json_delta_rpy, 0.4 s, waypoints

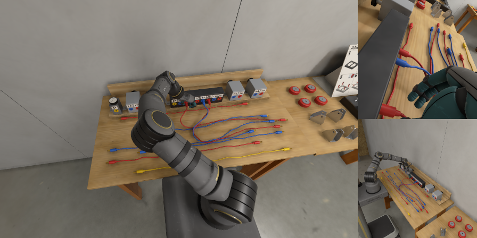R 528 26 930, 23 1 -97, -35 -93 -9, 23, tips 13 21 104, 20 57 105, 5 57 105. Base. Head -9 55. Camera 12 148 1553, 57 -9 -82, -15 -99 0

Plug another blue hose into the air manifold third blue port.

{"arm": {"position": {"x": -29.8, "y": 80.0, "z": 23.1}, "rotation": {"roll": -0.8, "pitch": 2.9, "yaw": 30.4}, "grip": 0.28, "thumb": {"thumb_x": -0.2, "thumb_y": 0.6, "thumb_z": 0.0}, "index": {"index_x": 0.0, "index_y": 0.1, "index_z": 0.0}, "middle": {"middle_x": -0.1, "middle_y": 0.6, "middle_z": 0.0}}, "base": {"forward": 0.1, "left": 0.0, "turn_left": 0.0}, "head": {"pan": 0.1, "tilt": 0.0}}
